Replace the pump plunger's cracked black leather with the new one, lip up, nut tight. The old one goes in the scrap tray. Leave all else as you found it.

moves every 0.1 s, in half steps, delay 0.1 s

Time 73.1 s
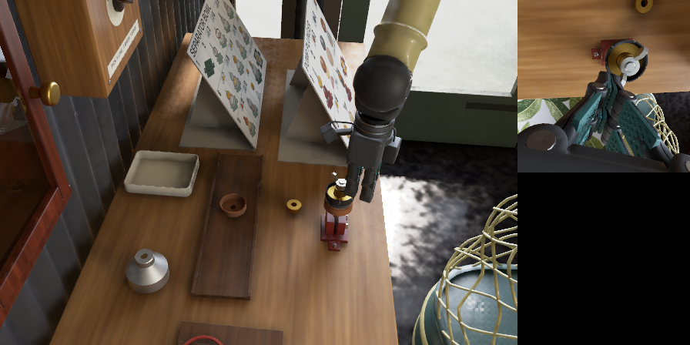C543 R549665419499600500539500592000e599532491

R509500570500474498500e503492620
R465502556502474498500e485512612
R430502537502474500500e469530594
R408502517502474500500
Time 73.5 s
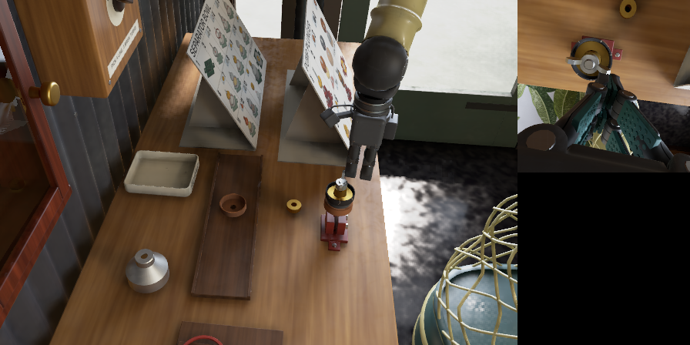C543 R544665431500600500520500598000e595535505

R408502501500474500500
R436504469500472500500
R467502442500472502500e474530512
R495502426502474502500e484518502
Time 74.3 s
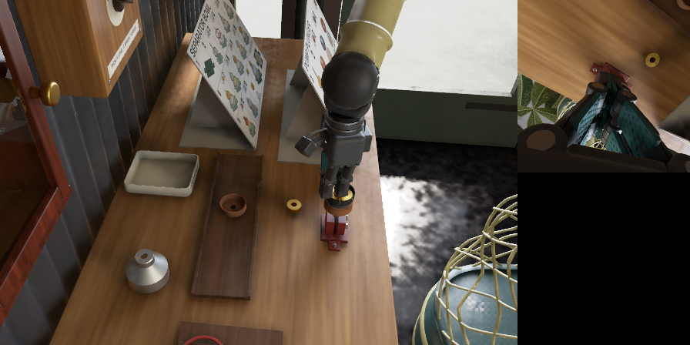C543 R540665417500600500479500598000e587543500

R584500533500474500500e529470592
R545500550500474500500e521484608
R505500564500474498500
R473502566500474498500
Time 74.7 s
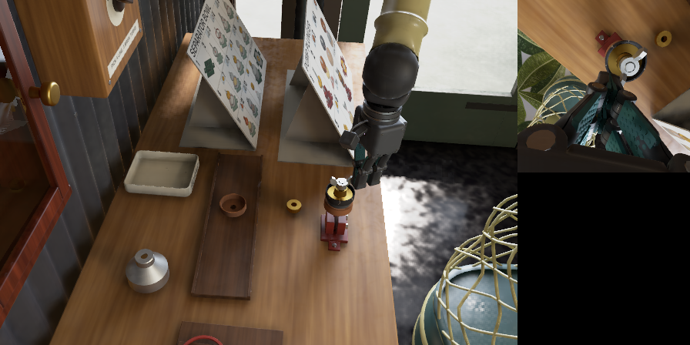C543 R550665427499600500460500592000e590540512

R453502553500472498500
R436502515502474500500
R422502475502474500500e468544534
R423502445502474500500e462548510
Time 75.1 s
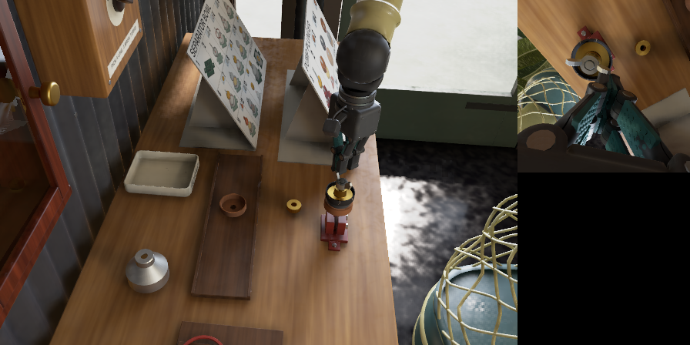C543 R538664431500600500442500582000e584547518

R435504433500474500500e468542498
R477502432500474502500e482524496
R519500434500474502500
R549500445500472502500
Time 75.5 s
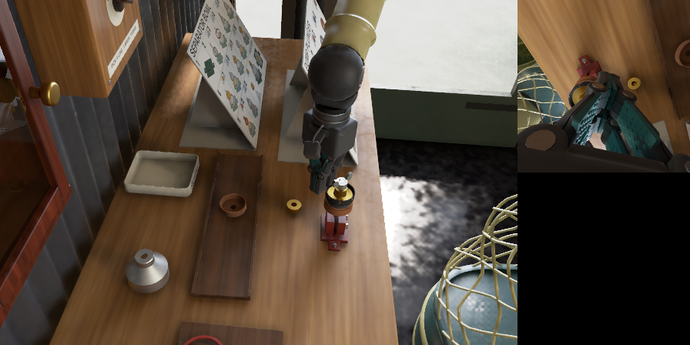C543 R532664418501600500427500569000e578554509

R562502465500472502500
R564502509500474500500e519482570
R561502551500474500500e523484608
R549500577498474500500
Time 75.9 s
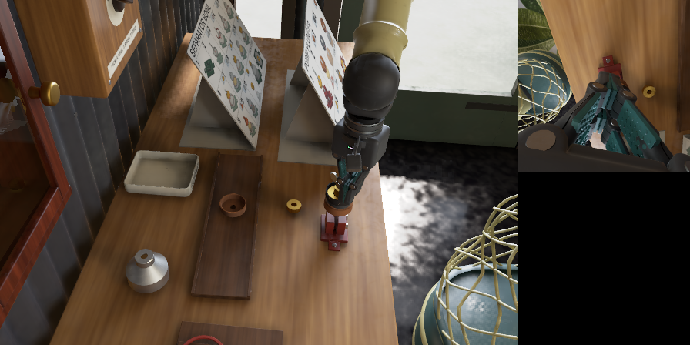C543 R545665419499600501415499552000e580551513

R533500582500474498500
R493500566502474498500
R455502548502474498500e501530598
R432502525500474498500e489542578
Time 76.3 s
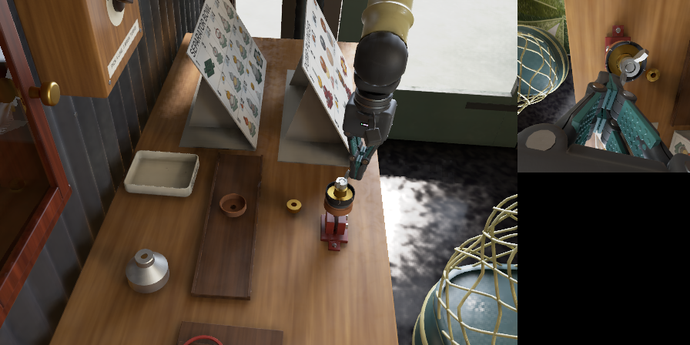C543 R546664433500600500406500534000e582552528

R426504505500474500500e485540552
R442502463502474500500e482532514
R463502424502474500500e478528484
R483502406500474502500e480522472
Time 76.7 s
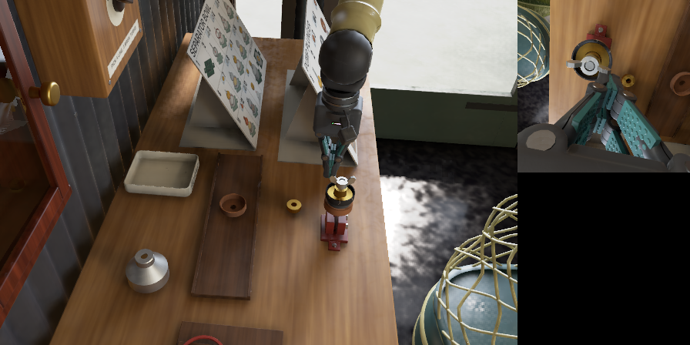C543 R534664428501600500401501515000e575560523

R501502408500472502500e486514476
R533502438500472502500e500500502
R558502467500474502500e512488534
R570502497498474500500
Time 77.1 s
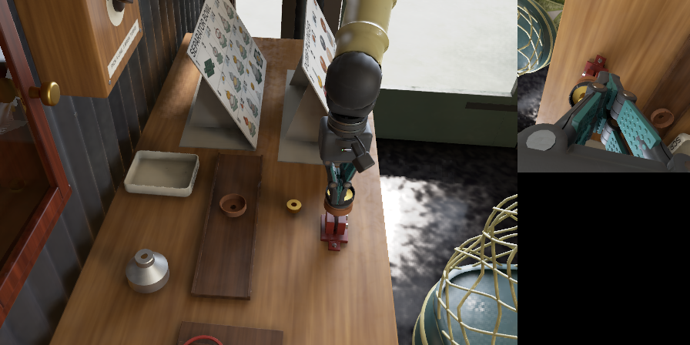C543 R539664414500600501400500494000e573561513

R566500521498474500500
R535500554500474500500
R507498572500478498500e523504622
R495480552500500498500e525496602
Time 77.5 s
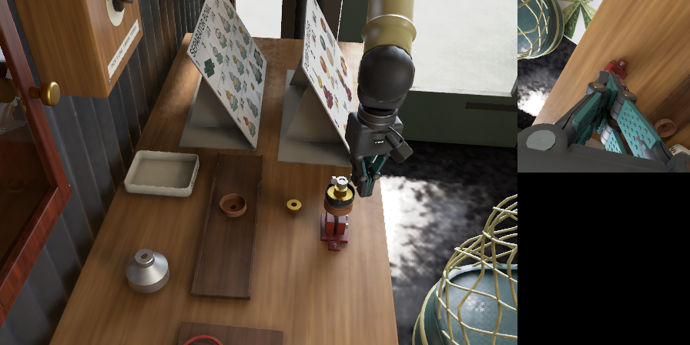C543 R548664424499600500403499475000e576560525

R492462518500526498514e529478564
R478466490502538500510e524478532
R464486480502540500540e512490518
R462502490502538498540
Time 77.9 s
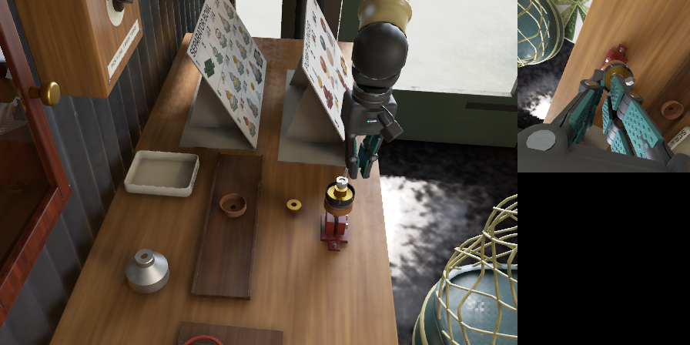C543 R544657425500600500400500498010e578556524

R474504496500536500540
R488502498500522502528
hold
R498502498500502500500
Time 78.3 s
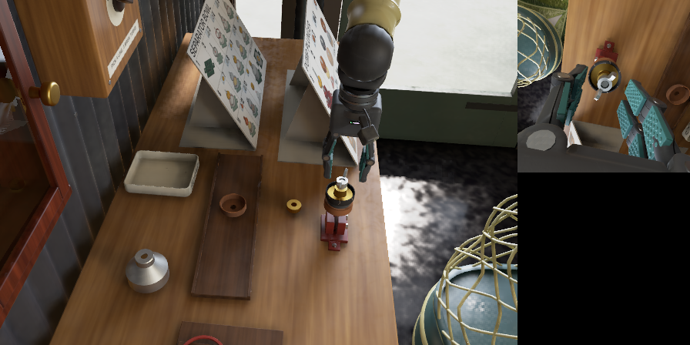C543 R540658424500600500401500515052e579554522

hold
hold
hold
hold
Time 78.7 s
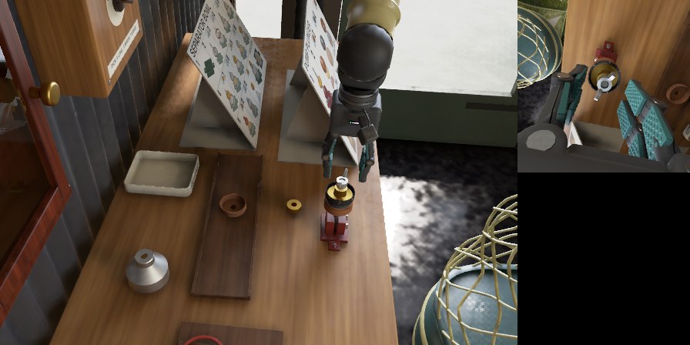C543 R540658424500600500401500516052e579554522

R498512500500516500489
R498522500500534500478e512494534
R498526498500542500500e512494530
R498524500502538498468
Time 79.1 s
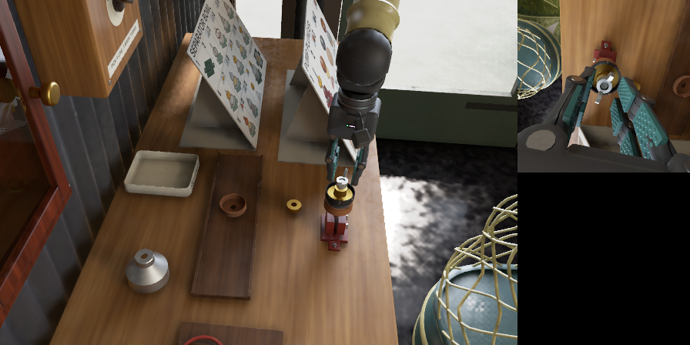C543 R540661425500600500406500535030e579553520

R498514500500524500500
hold
hold
R500502498500494500500
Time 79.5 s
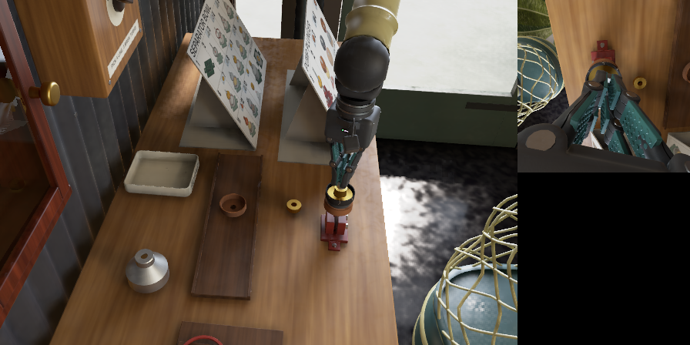C543 R540663425500600500411500545004e580553518

R500500498500460500500
R500500498500422500500e489536574
R500498498500404500500
R500496498500402500500e485546578
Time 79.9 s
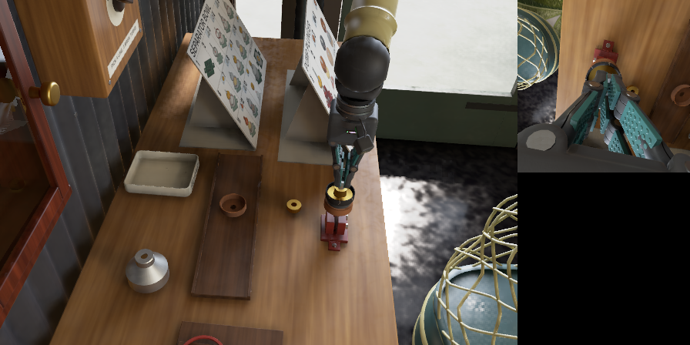C543 R540663425500600500400500499004e576558522

R500496498500402500500
R498500498500410500500
R498502498500444500500e499528562
R500502498500480500500
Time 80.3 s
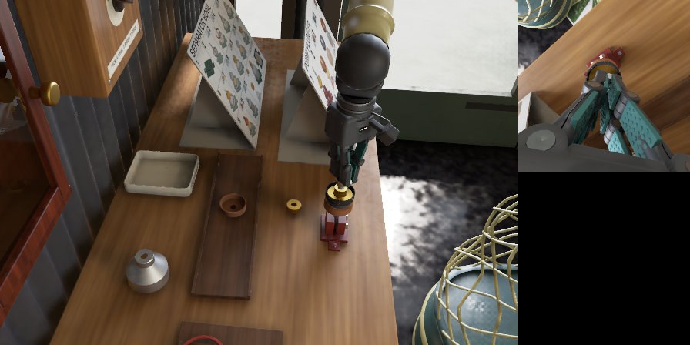C543 R540662425500600500418500442004e573566527

R500502498
hold
R500498496
R498480494500498500500
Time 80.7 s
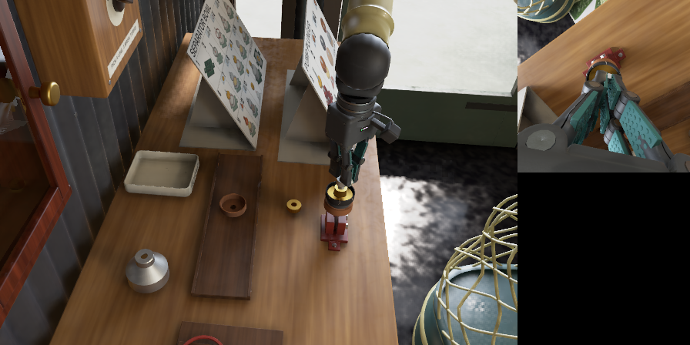C543 R540662425500600500419500441004e572566527

R498462488500496500500
R500462460500488500500
R503474426502478500500e496502488
R501496396502470500500e482518462
